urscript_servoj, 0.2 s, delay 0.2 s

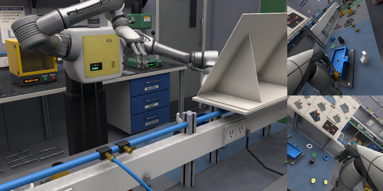R joints 89 56 -51 113 -107 99 -109, 553 -103 313, 0 0 -100, 100 0 0, 104, tips 9 -10 133, 25 112 135, 7 113 135, -11 113 131. L joints 44 58 -37 112 74 -67 0, 639 224 86, 0 0 -100, -60 80 0, 15, tips 16 -29 122, 18 -72 123, 7 -49 68, -11 -46 60. Torso joints 705. Camera 1451 -762 501, -76 59 -27, 62 79 -2
servoj([1.5518, 0.9818, -0.8905, 1.9636, -1.8759, 1.7248, -1.9059]) # right
rq_move(0) # right
set_thumb([0.009, -0.010, 0.133]) # right
set_index([0.025, 0.112, 0.135]) # right
set_middle([0.007, 0.113, 0.135]) # right
set_ring([-0.011, 0.113, 0.131]) # right
servoj([0.7601, 1.0041, -0.6510, 1.9631, 1.2885, -1.1611, 0.0007]) # left
rq_move(218) # left
set_thumb([0.016, -0.029, 0.122]) # left
set_index([0.018, -0.072, 0.123]) # left
set_middle([0.007, -0.049, 0.068]) # left
set_ring([-0.011, -0.046, 0.060]) # left
set_torso([0.705])

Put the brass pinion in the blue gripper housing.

servoj([1.5521, 0.9823, -0.8894, 1.9654, -1.8745, 1.7252, -1.9042]) # right
servoj([0.9183, 0.8355, -0.7230, 1.7459, 1.4611, -1.2192, -0.3577]) # left
rq_move(255) # left
set_thumb([0.017, -0.040, 0.119]) # left
set_index([0.020, -0.062, 0.119]) # left
set_middle([0.007, -0.049, 0.067]) # left
